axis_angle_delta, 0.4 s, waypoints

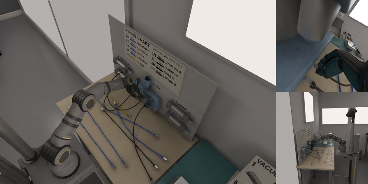R 638 16 74, 29 1 -96, 5 -100 0, 8, tips 12 30 104, 17 51 105, 3 50 105. Base. Camera 106 -515 1058, 43 49 -75, 76 -65 1

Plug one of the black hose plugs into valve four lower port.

position: 0.7 0.2 0.0; rotation: -0.87 -0.20 0.45 0.3; gripper: 0.0; thumb: 0.5 3.0 -1.5; index: -0.1 -2.0 -0.9; middle: 0.1 -1.1 -0.5
base: 0.0 0.0 0.0
